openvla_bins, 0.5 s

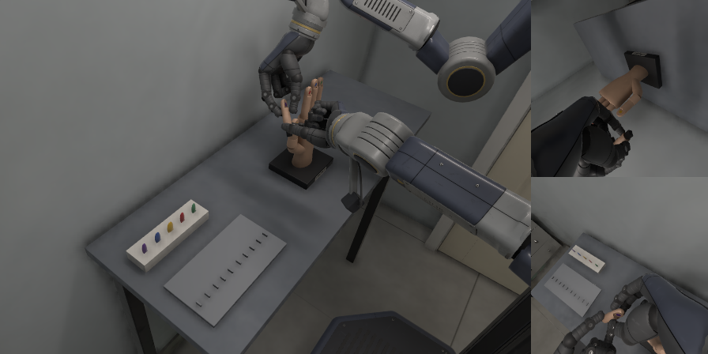R 37 -130 750, 17 98 8, -85 11 52, 12, tips 15 32 124, 24 59 126, 6 58 125, -10 40 66, -21 39 60. L 51 -95 747, -83 -22 52, -56 18 -81, 3, tips 15 -34 124, 16 -59 125, 7 -43 69, -10 -41 61, -22 -40 55. Base. Camera 650, 9 -71 -69

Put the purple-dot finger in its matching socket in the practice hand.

128 128 128 128 128 128 0 130 147 120 126 117 124 127 120 124 128 127 124 128 128 125 130 129 127 128 128 128 18 127 137 130 127 119 130 128 128 130 128 128 130 128 129 129 128 128 128
